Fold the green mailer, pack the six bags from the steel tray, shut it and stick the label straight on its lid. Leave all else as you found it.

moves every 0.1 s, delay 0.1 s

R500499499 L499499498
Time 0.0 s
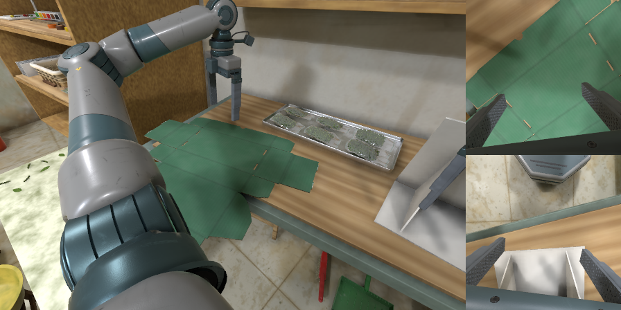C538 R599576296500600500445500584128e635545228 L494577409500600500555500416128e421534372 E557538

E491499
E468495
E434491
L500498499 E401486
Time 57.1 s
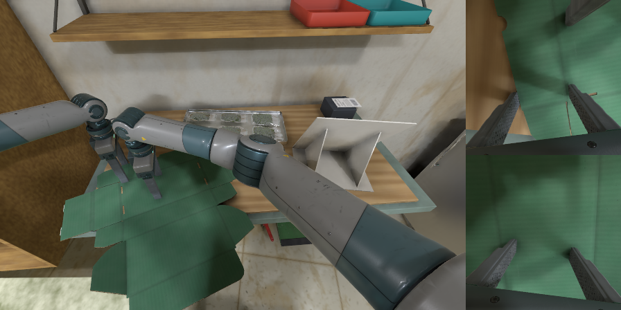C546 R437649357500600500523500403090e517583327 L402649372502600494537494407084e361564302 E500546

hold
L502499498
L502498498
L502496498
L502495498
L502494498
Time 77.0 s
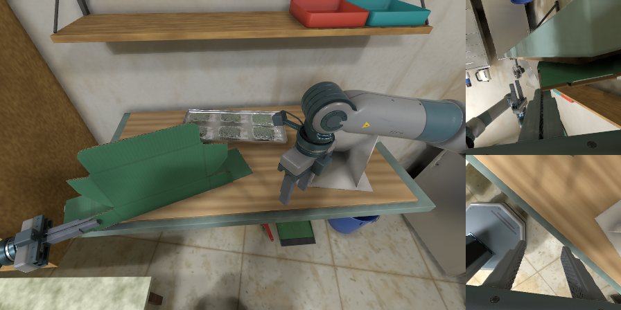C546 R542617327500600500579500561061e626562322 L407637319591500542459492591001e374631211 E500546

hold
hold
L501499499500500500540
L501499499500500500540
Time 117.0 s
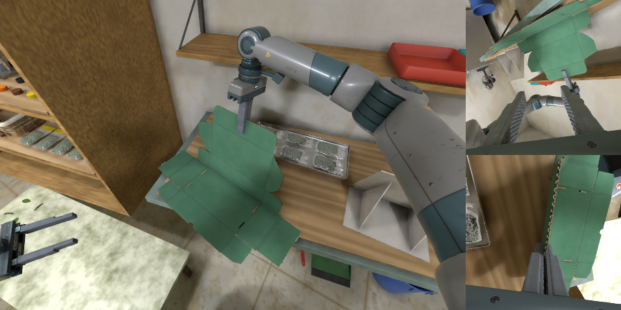C546 R510611387491599489437486424002e582558341 L396634312592500539462477590059e372628209 E500546

R501499498
R501499498500500500538
R501499498500502500500
R501499497500504500540
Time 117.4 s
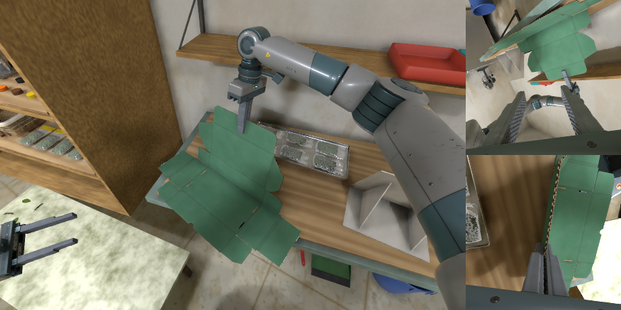C546 R510611386491599489437486424004e582558341 L396634312592500539462477590059e372628209 E500546

R501500496500506501540
R502498496500506501540
R503490498500505500500
R504479500
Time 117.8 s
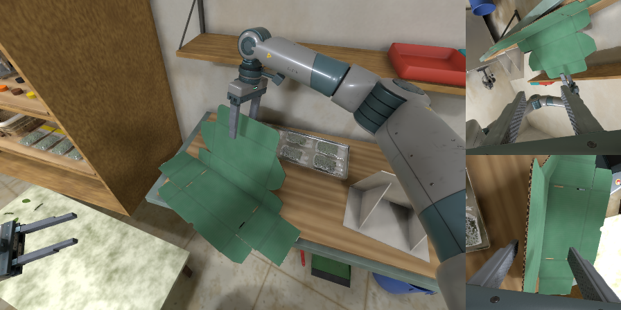C546 R510611386490599490432486428084e583558340 L396634312592500539462477590059e372628209 E500546

R504468502500501500500
R504462502500501500500
R502462499500506500500
R500465495500510500500
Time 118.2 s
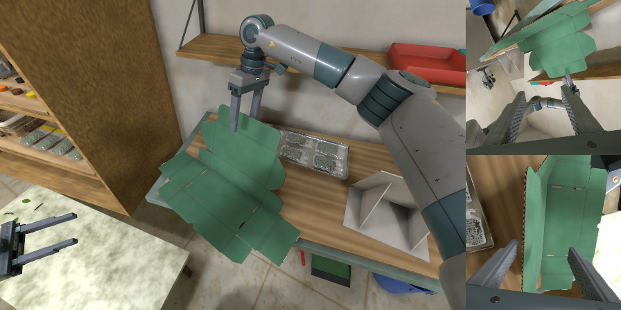C546 R511601386490599490431486429084e583552341 L396634312592500539462477590059e372628209 E500546

R499476494500510500500
hold
hold
hold
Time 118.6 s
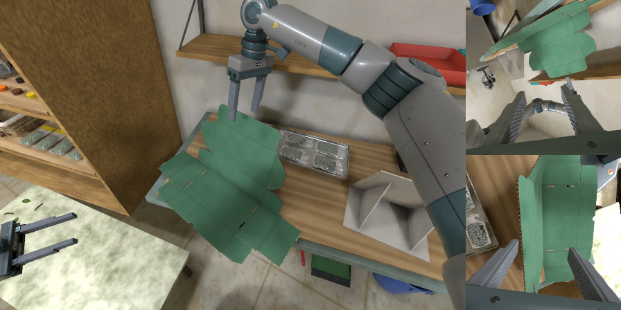C546 R511594385489599491424486436084e583549341 L396634312592500539462477590059e372628209 E500546

hold
R498500494500504501497 L504500500497498499503
R495501489500508501489 L507502502494496498495
R491503481501514502500 L512504504489493496500
